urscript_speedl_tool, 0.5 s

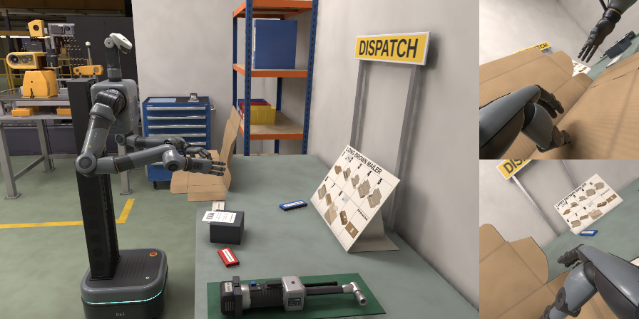R -124 531 1529, 32 33 89, 92 9 -37, 96, tips 17 -13 122, 29 102 125, 6 107 125, -18 107 121. L -196 634 1810, 52 80 -31, -68 60 41, 38, tips 16 -21 124, 26 -75 126, 6 -76 126, -15 -76 122. Base. Camera 1522, 0 31 95, 100 -1 0

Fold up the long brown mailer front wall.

speedl(in_tool([-0.078, -0.227, -0.032, -0.51, -0.32, -1.00]), a=5) # right
rq_move(0) # right
set_thumb([0.000, 0.000, 0.000]) # right
set_index([0.000, 0.000, 0.000]) # right
set_middle([0.000, 0.000, 0.000]) # right
set_ring([0.000, 0.000, 0.000]) # right
speedl(in_tool([-0.037, -0.030, 0.012, -0.88, 0.12, 0.34]), a=5) # left
rq_move(102) # left
set_thumb([0.001, 0.006, 0.000]) # left
set_index([0.000, 0.000, 0.000]) # left
set_middle([0.000, -0.005, -0.001]) # left
set_ring([-0.002, -0.008, -0.001]) # left
set_base([0.000, 0.000, 0.000])
